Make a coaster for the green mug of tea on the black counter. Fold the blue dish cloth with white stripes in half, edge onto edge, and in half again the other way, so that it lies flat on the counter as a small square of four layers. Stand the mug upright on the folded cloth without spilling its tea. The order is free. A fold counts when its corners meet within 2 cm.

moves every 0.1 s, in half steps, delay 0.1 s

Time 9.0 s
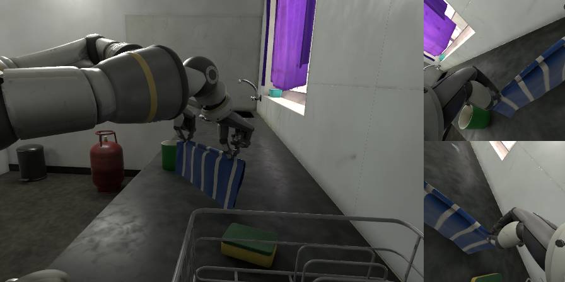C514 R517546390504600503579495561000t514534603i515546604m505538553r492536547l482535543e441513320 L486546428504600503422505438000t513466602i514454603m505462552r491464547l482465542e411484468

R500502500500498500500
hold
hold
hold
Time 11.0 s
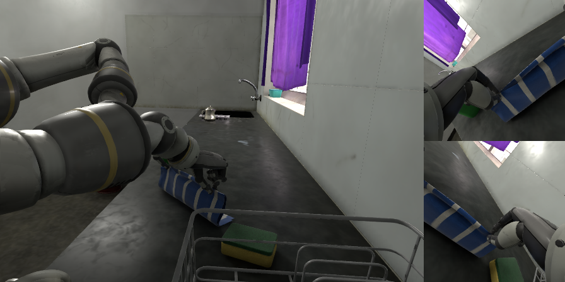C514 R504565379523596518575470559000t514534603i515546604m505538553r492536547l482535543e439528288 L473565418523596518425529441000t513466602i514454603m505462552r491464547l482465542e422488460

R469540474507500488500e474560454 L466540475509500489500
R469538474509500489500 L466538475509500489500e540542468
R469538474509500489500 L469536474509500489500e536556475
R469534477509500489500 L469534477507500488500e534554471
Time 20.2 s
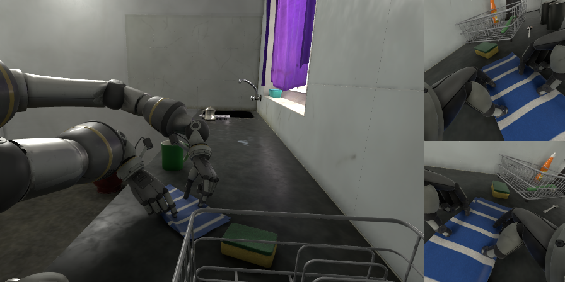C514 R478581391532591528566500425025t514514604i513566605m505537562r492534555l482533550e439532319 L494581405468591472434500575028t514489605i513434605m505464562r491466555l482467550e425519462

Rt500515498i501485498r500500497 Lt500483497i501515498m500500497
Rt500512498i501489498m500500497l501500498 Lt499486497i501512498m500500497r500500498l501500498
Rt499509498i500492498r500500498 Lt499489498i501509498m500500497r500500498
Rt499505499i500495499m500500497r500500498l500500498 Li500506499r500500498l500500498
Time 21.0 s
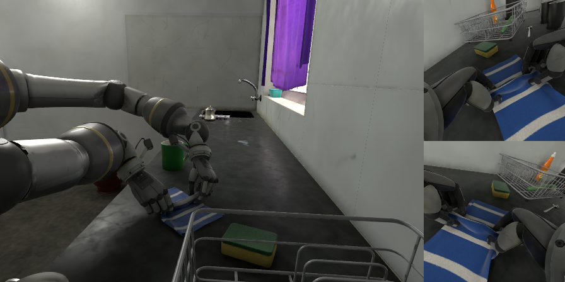C514 R478582391532591528566500425000t514533602i515547603m505537555r492534550l482533545e439533319 L493581405468591472434499575000t514468602i514454603m505464555r492466550l482467545e425519462

Rt500507498i500493498r500501498l500501498 Lt500493498i501507498m500499498r500499498
Ri500493498m500501498 Lt500492498i501508498l500499499
Rt500508497i501492497 Li501508497m500499499r500499499
Rr499501499l500501500 Lt500491497r500499499
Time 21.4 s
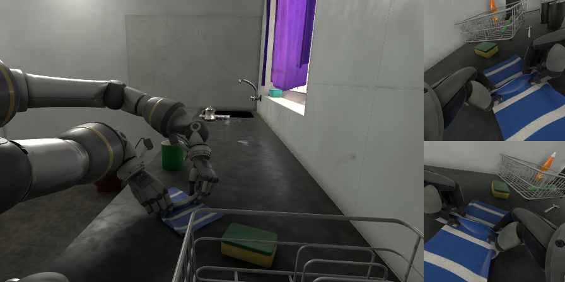C514 R478581391532591528566500425000t514533602i514547603m505538553r492535548l482534543e439533319 L493581405468591472434500575000t514468603i514454603m506463553r492465548l482466543e425519462

R502502501i501492497 L500502500t500490497i502509497l500499499
R502498501 L500500500r500499499
R500490500r500501499 L502492501
R500478500500498500500 L502480501500498500500t500490496i501510496
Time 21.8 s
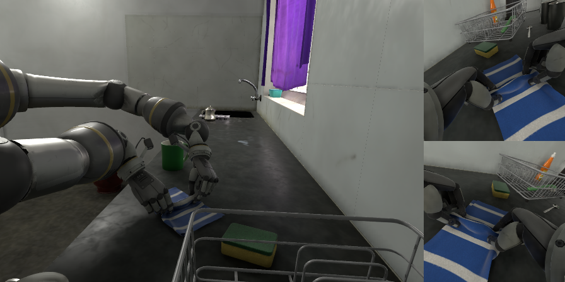C514 R478581391531591528566500425000t513533602i514546603m505538552r491535547l482535543e439532319 L494581405468591472434499575000t515468603i515454604m506462552r492464547l482465542e425518463

R503462499500494500500 L501462503500496500500t500489496
R504446498500492500500 L501446505500492500500
R505436496500490500500 L501438505500490500500
R507436497500488500500 L501434505500488500500t500489496
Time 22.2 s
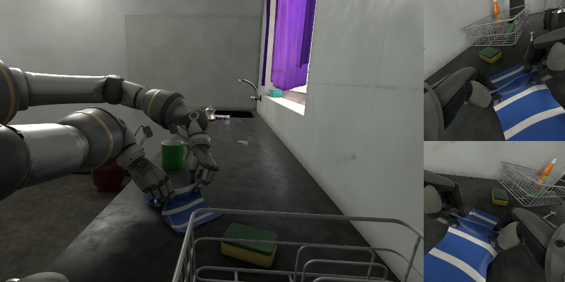C514 R479570390530591530570500429000t514533602i514546603m505538552r491536547l482535543e441526316 L494570406470591471430500571000t514468603i514455604m506462552r492464547l482465542e422513465

R510442495500486500500 L503440502500486500500
R513450494500484500500 L504450500500484500500
R520458491500478500500 L508458498498480499500
R532460486498472499500 L514462497498472499500
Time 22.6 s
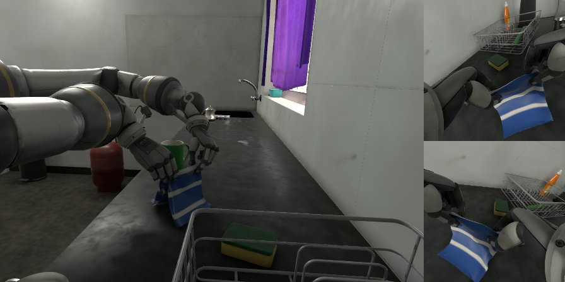C514 R482558389526591533579500438000t514533602i514546603m505538552r491536547l482535543e442519311 L495558406474591467421500562000t514468603i514454604m506462552r492464547l482465542e419507468

R541462483499468497500 L519464495499468497500
R546466478498466496500t500509497e498488452 L520468494499466497500
R546472478498466496500 L520472494499466497500
R546476478499466497500 L521474492498466496500
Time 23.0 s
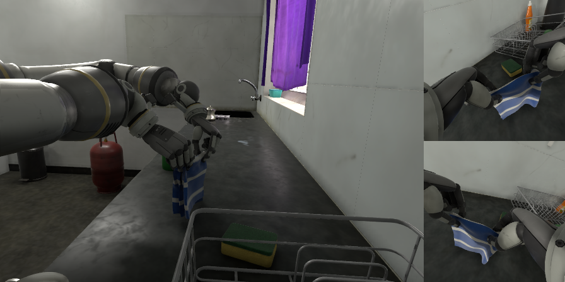C514 R491551385519591537592497460000t514533602i514547603m505538552r491536547l482535543e442515301 L500551404485591461409502540000t514468603i514454604m506462552r492464547l482465542e417501468

R542478481499472497500i501491497 L519478492498470496500
R530484485500480496500 L512486496499480497500
R517492491499488497500 L508492498499488497500
R508498495500494500500t501510497
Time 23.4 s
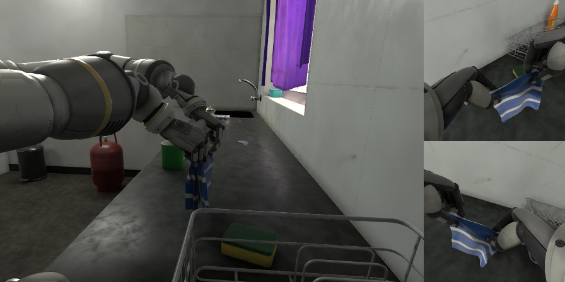C514 R498547382515591539597495475000t514533603i514546604m505538552r491536547l482535543e441514296 L503547403494591458403505525000t514468603i514454604m506462552r492464547l482465542e417496467

hold
Ri502490496
Rt500510496
R500500500
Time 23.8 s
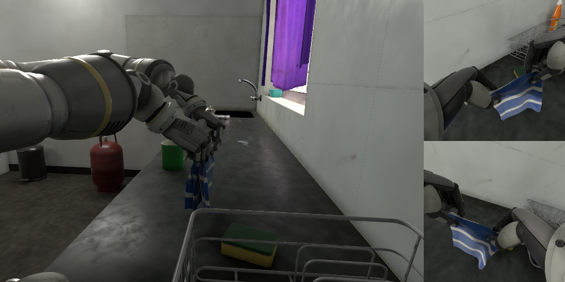C514 R498547382515591540597495476000t514534603i514547604m505538552r491536547l482535543e441514296 L503547403494591458403505524000t514468603i514454604m506462552r492464547l482465542e417496467

hold
L501502503
hold
hold
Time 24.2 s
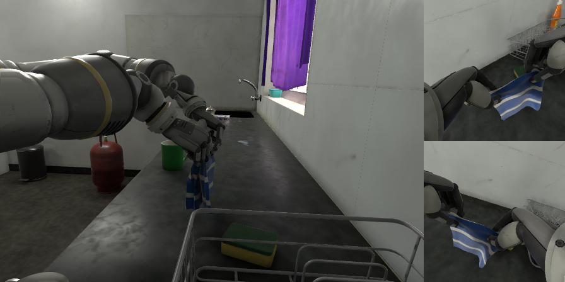C514 R498547382515591540597495476000t514534603i514547604m505538552r491536547l482535543e441514296 L503548403494590458403505524000t514468603i514454604m506462552r492464547l482465542e417496467

L500500500
hold
hold
hold
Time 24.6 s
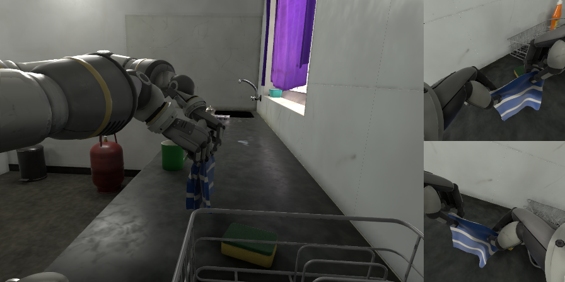C514 R498547382515591540597495476000t514534603i514547604m505538552r491536547l482535543e441514296 L503548403494591458403505524000t514468603i514454604m506462552r492464547l482465542e417496467

hold
hold
hold
hold
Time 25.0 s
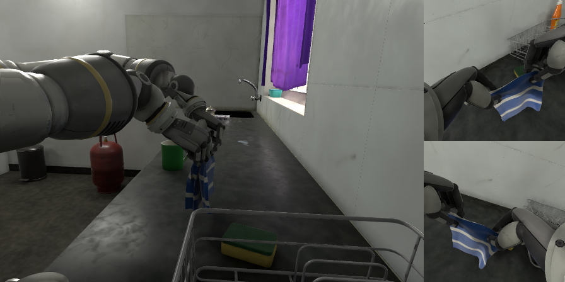C514 R498547382515591540597495476000t514534603i514547604m505538552r491536547l482535543e441514296 L503548403494591458403505524000t514468603i514454604m506462552r492464547l482465542e417496467

hold
hold
hold
hold
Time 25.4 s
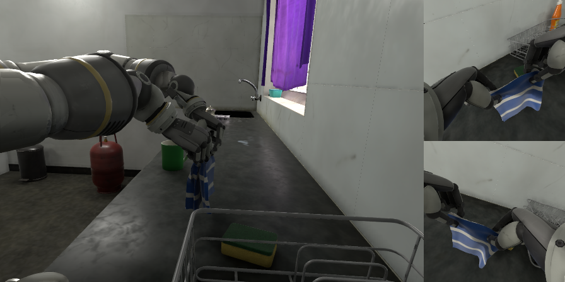C514 R498547382515591540597495476000t514534603i514547604m505538552r491536547l482535543e441514296 L503548403494591458403505524000t514468603i514454604m506462552r492464547l482465542e417496467

R492510502499500495500 L493510503499500497500
R484520504498500492500 L484518504498500492500
R477526507497500489500 L477526507497498489500e477516523
R473530507497500489500 L474528508496498488500
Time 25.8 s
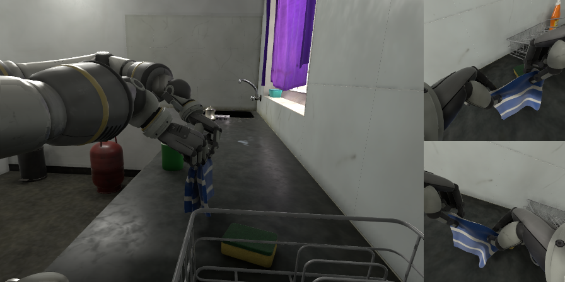C514 R495551383520590539597489476000t514534603i514547604m505538552r491536547l482535543e441516295 L500551404499590457403510524000t514468603i514454604m506462552r492464547l482465542e414497470

R468534506497500486500 L470534508497500486500
R468536506497500486500 L467534508497500486500
R464538509497500486500 L464536509497500486500
R462540510495500485500 L462540510497500486500
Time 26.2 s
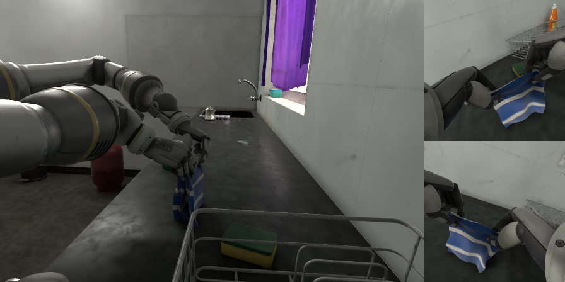C514 R488558384529589537595479477000t514534603i514547604m505538552r491536547l482535543e441520296 L494558406508589455405521523000t514468603i514454604m506462552r492464547l482465542e408500475

R461542511495500485500 L459542510495500485500
R458544512497500486500 L456544511495502485500
R458542512497500486500 L458542512497502486500
R461540511497500486500e502506524 L462538510497500486500
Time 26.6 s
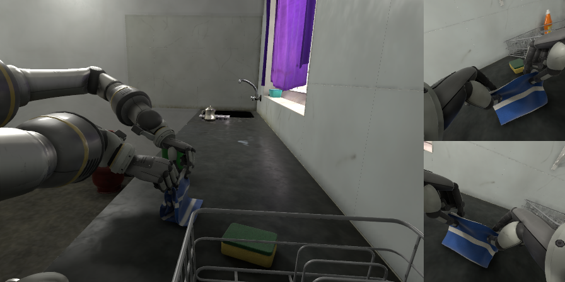C514 R480567387538586534592468477000t514534603i514547604m505538552r491536547l482535543e441526299 L485568408517586452408531523000t514468603i514454604m506462552r492464547l482465542e399511481

R465534512497500486500e505474534 L467532508497500486500
R469528509497500489500e507458539 L470528510498500487500
R473524507496500491500e506460541 L473526510497500489500
R479522504497500493500e502468539 L477524507498500492500
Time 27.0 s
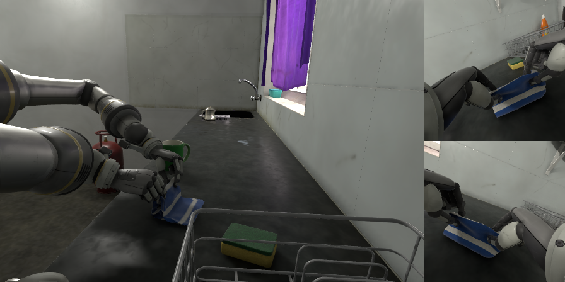C514 R473574389546583532589459478000t514534603i514547604m505538552r491536547l482535543e442519307 L478574409525583450411540522000t514468603i514454604m506462552r492464547l482465542e391520484

R481520505497500493500e502476536 L481520505498500492500
R479518504497500493500e500482535 L481518505497500493500
R482518503499500495500e499488532 L481520505499500495500
R486514503500500496500e498492527 L484514504499500495500
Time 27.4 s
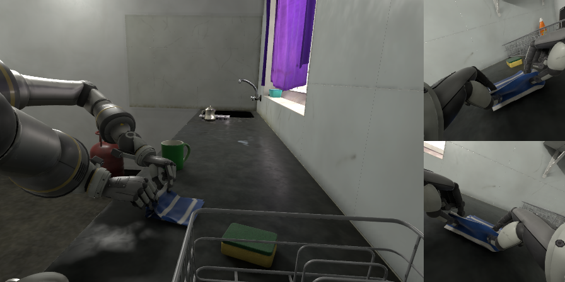C514 R469578389550581531587454479000t514534603i514547604m505538552r491536547l482535543e442515314 L474578410529581449413545521000t514468603i514454604m506462552r492464547l482465542e389520485

R489506503t500506498i501493498m500500502r500500501l500500501e498502511 L489506503498500499500t500493498i501506498m500500502r500501501l500500501
R495498501500500504500t499498500i499500500m500499504r500498505l500500503e500508493 L495498501500500504500t499500500i500499500m500501506r500502505l501502503
R496496500501500510500t499490501i499508501m500499508r500498507l500499503e500510484 L497496501504500509500t499509501i499491501m500501508l501503505
R496496500504500512500t499493501i499505501m500499505r500499506l501498505 L496496500504500512500t499506501i499494501l501502506
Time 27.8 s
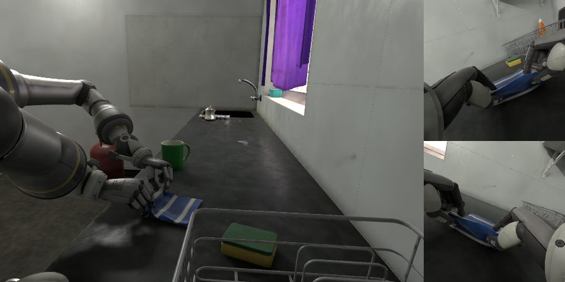C514 R467578390548582531588457479000t514531603i514549604m506537557r492534551l482535546e442516314 L472578411527582450412543521000t513469604i514452604m506464558r492466551l482467545e388519485

R492496502505500515500t499492501i499507501e501506482 L493496500505500515500t499508501i498492501m500500504r500500502
R489496503505500519500t499497501i499503500m500500502r500500502 L489498503505500519500t500503501i499497501r500500502
R488498504506500525500t500494501i500505500l500500501 L487498502506502525500t500505500i500495500m500500502l500500501
R486498503508500526500t500492500i500507500l500500501 L486498503508502526500t500507500i500493500r500500502l500500501
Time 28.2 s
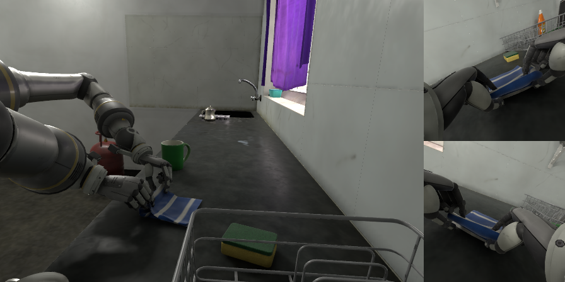C514 R465578390536587535593471477010t512523605i513555605m506536561r492534555l482533549e442517310 L469578411515587452407529523010t513477605i513444606m506464562r492466553l482467549e391510484

R485500502506500525500t500491500i500509500m500500502 L487500506506500525500t500509500i500492500
R485504505505500522500 L485504505505498522500i500494500r500500502
R488506504505500519500 L486506503506500520500
R489504503504500516500t501500500i500499500 L486506503506500517500t500499500i500501500
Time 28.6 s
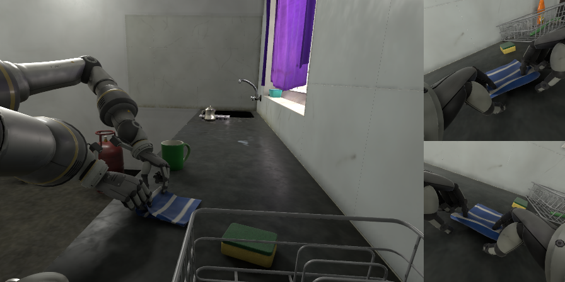C514 R461579391521590538596487476023t512515605i513564605m506536562r492534555l482533550e442517307 L466579412500590456404512524022t512485605i513437605m506464563r492466555l482467550e397496480

R489494503502500515500t500499500i500501500 L489494503504500516500t500501500i500499500
R489484503503500514500 L491482504503500514500
R492466502503500511500t500498500 L492466502503500511500t500502500i500498500
R493456500502500508500i500501500 L493454500502500508500
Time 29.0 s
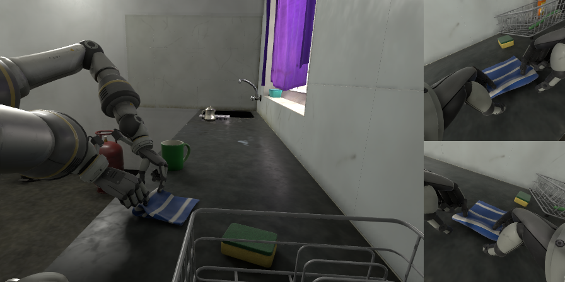C514 R459575392512591540597498476024t513514605i513565605m506536562r492534555l482533550e442516305 L463575413491590458403501524024t512486605i513436605m506464563r492466556l482467550e401484474

R494448499499500502500i500501500 L497444505505502503500t500504500i500496500
R496446495493500496500t500499500i500502500 L499440509507506500500t500501500i500499500
R498442492486502489500t500499500 L502432515510512495500t500504500i500496500
R496438488480502486500t500498500 L504428521514516492500t500501500i500499500
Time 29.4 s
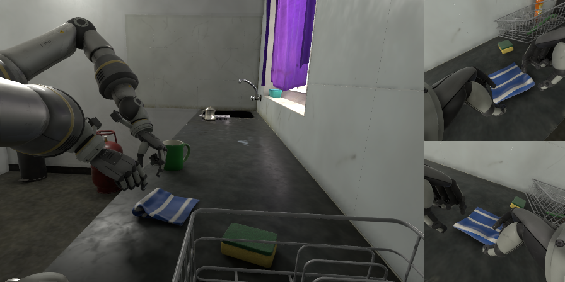C514 R458563391515592536597494475026t513513605i513566605m506536562r492534555l482533550e442507305 L463562415490593463404500528027t512488605i513433605m506464563r492466556l482467550e398467466

R497438482478502487500i500501500 L504432528516518493500t500504500i500496500
R498440476478502489500i500501500 L505442534516518493500t500501500i500499500
R496446467481500496500t500498500i500501500 L508462542514516492500t500504500i500496500
R495450457482500503500i500501500 L510478550514516492500t500502500i500499500
